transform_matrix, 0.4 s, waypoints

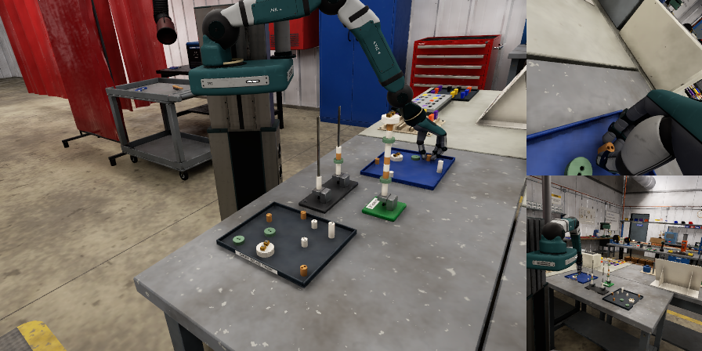R 26 654 24, 0 0 -100, -3 100 0, 9, tips 15 34 124, 21 60 125, 4 58 125. Base. Camera 1149 316 473, -89 -18 -42, -16 98 -8
matrix: -1.000 -0.029 0.000 0.026 -0.029 1.000 -0.002 0.654 0.000 -0.002 -1.000 0.024; gripper: 0.009; thumb: 0.015 0.034 0.124; index: 0.021 0.060 0.125; middle: 0.004 0.058 0.125
base: 0.000 0.000 0.000

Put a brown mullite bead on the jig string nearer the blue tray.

matrix: -1.000 -0.030 -0.002 0.026 -0.030 1.000 -0.002 0.654 0.002 -0.002 -1.000 0.024; gripper: 0.000; thumb: 0.015 0.039 0.123; index: 0.021 0.056 0.125; middle: 0.004 0.055 0.125
